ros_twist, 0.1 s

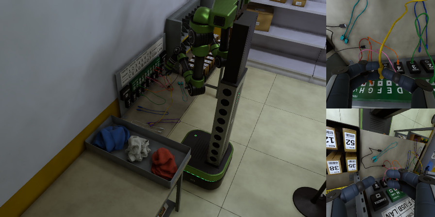R 300 -322 314, 10 46 -88, -24 87 43, 22, tips 0 -20 129, 12 19 131, -12 19 131. L 398 41 245, 30 -14 -94, 29 96 -5, 3, tips 0 10 127, 12 -11 130, -12 -8 131. Base. Camera -432 1627 1490, 35 -66 -67, -88 -48 1

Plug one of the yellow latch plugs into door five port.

right_twist: {linear: {x: 0.000, y: 0.000, z: 0.000}, angular: {x: 0.00, y: 0.00, z: 0.00}}
right_gripper: {position: 0.023}
right_thumb: {thumb_x: 0.000, thumb_y: 0.000, thumb_z: 0.000}
right_index: {index_x: 0.000, index_y: 0.000, index_z: 0.000}
right_middle: {middle_x: 0.000, middle_y: 0.000, middle_z: 0.000}
left_twist: {linear: {x: 0.199, y: -0.031, z: -0.142}, angular: {x: 0.35, y: 0.39, z: 0.26}}
left_gripper: {position: 0.000}
left_thumb: {thumb_x: 0.000, thumb_y: 0.000, thumb_z: 0.000}
left_index: {index_x: 0.000, index_y: 0.000, index_z: 0.000}
left_middle: {middle_x: 0.000, middle_y: 0.000, middle_z: 0.000}
cmd_vel: {linear: {x: 0.000, y: 0.000}, angular: {z: 0.00}}
